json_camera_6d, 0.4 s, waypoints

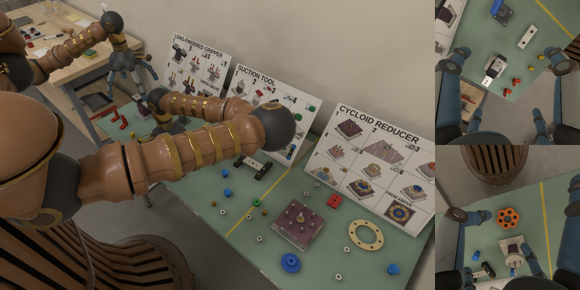R -170 50 1069, 5 68 73, 27 -71 64, 98, tips 0 -59 179, 145 0 158, 0 59 179, -146 0 158. L -378 -265 1212, 5 68 73, 59 57 -57, 195, tips 0 110 179, 110 0 179, 0 -110 179, -110 0 179. Base. Camera 900, -6 -68 -73
{"right": {"position": [-0.170, 0.050, 1.069], "rotation": [-0.961, -0.163, 0.223, 0.271, -0.714, 0.645], "gripper": 0.098, "thumb": [0.000, -0.059, 0.179], "index": [0.145, 0.000, 0.158], "middle": [0.000, 0.059, 0.179], "ring": [-0.146, 0.000, 0.158]}, "left": {"position": [-0.378, -0.265, 1.212], "rotation": [0.806, -0.463, 0.369, 0.589, 0.570, -0.572], "gripper": 0.195, "thumb": [0.000, 0.110, 0.179], "index": [0.110, 0.000, 0.179], "middle": [0.000, -0.110, 0.179], "ring": [-0.110, 0.000, 0.179]}, "base": [0.000, 0.000, 0.000]}

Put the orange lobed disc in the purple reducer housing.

{"right": {"position": [-0.166, 0.085, 1.105], "rotation": [-0.963, -0.153, 0.222, 0.263, -0.719, 0.644], "gripper": 0.070, "thumb": [0.000, -0.048, 0.177], "index": [0.143, 0.000, 0.160], "middle": [0.000, 0.045, 0.176], "ring": [-0.143, 0.000, 0.160]}, "left": {"position": [-0.378, -0.265, 1.212], "rotation": [0.806, -0.463, 0.369, 0.589, 0.570, -0.572], "gripper": 0.195, "thumb": [0.000, 0.110, 0.179], "index": [0.110, 0.000, 0.179], "middle": [0.000, -0.110, 0.179], "ring": [-0.110, 0.000, 0.179]}, "base": [0.000, 0.000, 0.000]}
